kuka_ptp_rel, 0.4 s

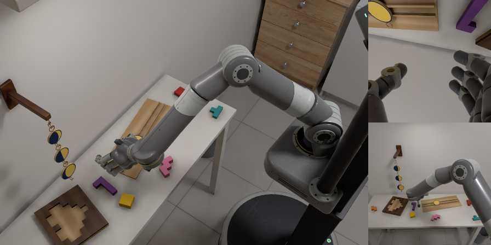R joints -34 48 23 95 -106 56 3, 626 449 173, 71 -3 -70, -11 98 -15, 79, tips 0 -52 176, 30 49 178, 0 50 178, -30 50 178. Torso joints 793. Base. Camera -110 957 1434, 39 -49 -78, -76 -64 2

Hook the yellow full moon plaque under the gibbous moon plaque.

PTP_REL {A1 14.45, A2 1.73, A3 9.09, A4 -3.41, A5 19.51, A6 -3.48, A7 -27.28}
GRIP(78.1)
